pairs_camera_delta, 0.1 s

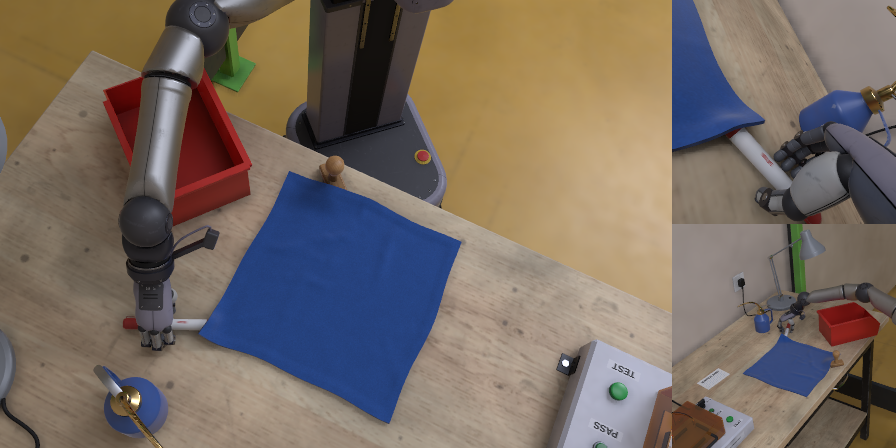R -257 154 1050, -6 38 92, -1 92 -38, 30, tips 13 18 104, 18 61 105, 3 61 105, -10 61 102. Camera 1054, 6 -38 -92

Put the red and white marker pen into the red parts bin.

position x=+0 y=+0 z=+1 rotation rx=+0.2 ry=+0.0 rz=+0.0 grip=-8 thumb thumb_x=+0 thumb_y=+3 thumb_z=+0 index index_x=+0 index_y=-5 index_z=+0 middle middle_x=+0 middle_y=-5 middle_z=+0 ring ring_x=+0 ring_y=-5 ring_z=+0
